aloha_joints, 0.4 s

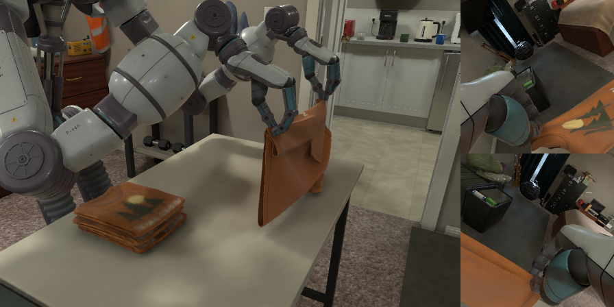R joints 46 27 -34 121 9 -100 48, 673 -124 261, 14 -3 -99, 98 -17 15, 0, tips 24 54 150, 32 71 154, 6 67 153. L joints 40 18 -7 112 22 -89 6, 734 227 261, 14 -3 -99, -98 16 -15, 0, tips 21 -61 149, 26 -72 156, 6 -61 152. Torso joints 540. Base. Camera 828 -878 515, -30 87 -39, 94 33 1
[0.696, 0.323, -0.116, 1.946, 0.381, -1.548, 0.104, 0.00, 0.021, -0.061, 0.149, 0.026, -0.072, 0.156, 0.006, -0.061, 0.152, 0.811, 0.467, -0.600, 2.113, 0.158, -1.741, 0.837, 0.00, 0.024, 0.054, 0.150, 0.032, 0.071, 0.154, 0.006, 0.067, 0.153, 0.540, 0.000, 0.000, 0.000]

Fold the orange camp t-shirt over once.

[0.508, 0.341, -0.073, 2.073, 0.363, -1.414, 0.099, 0.00, 0.026, -0.082, 0.138, 0.029, -0.046, 0.145, 0.007, -0.057, 0.149, 0.678, 0.514, -0.669, 2.223, 0.002, -1.665, 0.917, 0.00, 0.026, 0.078, 0.139, 0.029, 0.050, 0.145, 0.006, 0.061, 0.150, 0.540, 0.000, 0.000, 0.000]
